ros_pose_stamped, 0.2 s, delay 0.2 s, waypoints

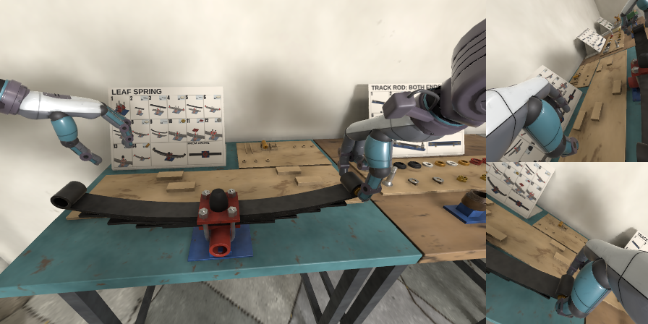R 572 -260 152, 0 0 -100, 100 -2 0, 35, tips 21 20 154, 21 96 155, 9 54 93. L 718 298 170, 17 -20 -97, -63 73 -26, 57, tips 21 -19 153, 30 -97 155, 6 -96 155. Base. Head -4 31. Camera 272 -6 386, 85 -6 -52, -7 -100 0
right_pose: {position: {x: 0.5719, y: -0.2601, z: 0.1517}, orientation: {x: -0.714, y: -0.701, z: -0.001, w: 0.000}}
right_gripper: {position: 0.0348}
right_thumb: {thumb_x: 0.0209, thumb_y: 0.0199, thumb_z: 0.1539}
right_index: {index_x: 0.0214, index_y: 0.0960, index_z: 0.1546}
right_middle: {middle_x: 0.0086, middle_y: 0.0544, middle_z: 0.0929}
left_pose: {position: {x: 0.7184, y: 0.2981, z: 0.1695}, orientation: {x: -0.345, y: 0.929, z: -0.124, w: 0.046}}
left_gripper: {position: 0.0570}
left_thumb: {thumb_x: 0.0213, thumb_y: -0.0190, thumb_z: 0.1529}
left_index: {index_x: 0.0299, index_y: -0.0967, index_z: 0.1548}
left_middle: {middle_x: 0.0058, middle_y: -0.0961, middle_z: 0.1547}
base: {forward: 0.0000, left: 0.0000, turn_left: 0.000}
head: {pan: -0.070, tilt: 0.542}

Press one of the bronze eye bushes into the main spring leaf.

right_pose: {position: {x: 0.5740, y: -0.2592, z: 0.1527}, orientation: {x: -0.709, y: -0.705, z: -0.003, w: 0.001}}
right_gripper: {position: 0.0341}
right_thumb: {thumb_x: 0.0210, thumb_y: 0.0202, thumb_z: 0.1528}
right_index: {index_x: 0.0212, index_y: 0.0964, index_z: 0.1546}
right_middle: {middle_x: 0.0085, middle_y: 0.0544, middle_z: 0.0934}
left_pose: {position: {x: 0.7183, y: 0.2979, z: 0.1699}, orientation: {x: -0.345, y: 0.929, z: -0.124, w: 0.046}}
left_gripper: {position: 0.0567}
left_thumb: {thumb_x: 0.0213, thumb_y: -0.0193, thumb_z: 0.1528}
left_index: {index_x: 0.0298, index_y: -0.0976, index_z: 0.1545}
left_middle: {middle_x: 0.0058, middle_y: -0.0960, middle_z: 0.1547}
base: {forward: -0.0001, left: -0.0001, turn_left: 0.000}
